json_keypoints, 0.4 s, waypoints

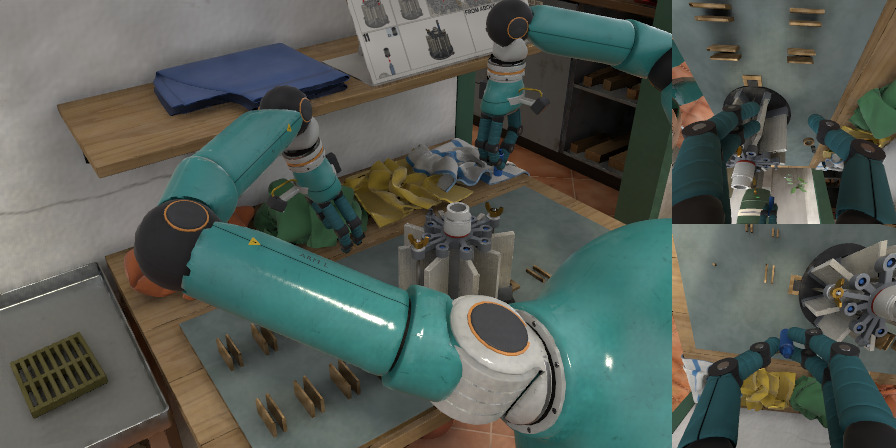R 468 -161 248, 0 0 -100, -21 98 0, 5, tips 0 -12 145, 12 12 146, -12 8 146. L 490 161 207, 0 -30 -95, 100 -1 1, 53, tips 0 36 145, 12 -35 147, -12 -35 147. Base. Camera -257 574 753, 74 -41 -53, -51 -86 -6
{"right": {"points": [468.7, -160.1, 367.7, 470.7, -172.6, 247.8, 465.6, -148.5, 247.7], "thumb": [0.0, -11.7, 145.1], "index": [11.5, 11.9, 146.3], "middle": [-11.5, 8.1, 146.3]}, "left": {"points": [489.3, 197.8, 321.0, 526.3, 161.0, 206.9, 453.0, 161.8, 206.4], "thumb": [0.0, 35.7, 145.4], "index": [11.5, -34.6, 146.6], "middle": [-11.5, -34.6, 146.8]}, "base": [0.0, 0.0, 0.000]}

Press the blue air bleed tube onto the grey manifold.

{"right": {"points": [476.4, -63.5, 367.8, 476.8, -73.5, 247.8, 475.8, -53.5, 247.8], "thumb": [0.0, -7.4, 143.3], "index": [11.5, 8.6, 145.3], "middle": [-11.5, 4.8, 144.9]}, "left": {"points": [489.2, 197.7, 321.1, 526.4, 160.8, 207.0, 452.8, 161.6, 206.5], "thumb": [0.0, 35.4, 145.5], "index": [11.5, -34.8, 146.6], "middle": [-11.5, -34.5, 146.8]}}
